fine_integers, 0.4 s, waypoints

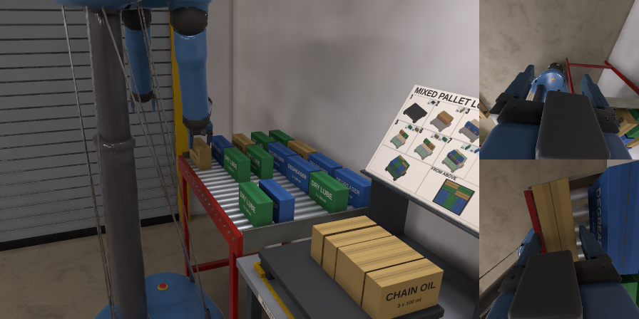R 344 222 92, 8 34 -94, 97 -24 -1, 76. L 252 658 184, 0 0 -100, 94 -34 0, 94. Base. Camera -542 -1395 687, 53 77 -34, 83 -56 1
34419,22187,9246,-22747,-17876,-3982,7570,25157,65801,18407,-25711,-18022,17,9400,0,0,0

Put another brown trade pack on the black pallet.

34430,22204,9182,-22751,-17878,-3978,3570,25158,65808,18401,-25711,-18022,16,9400,14,5,0
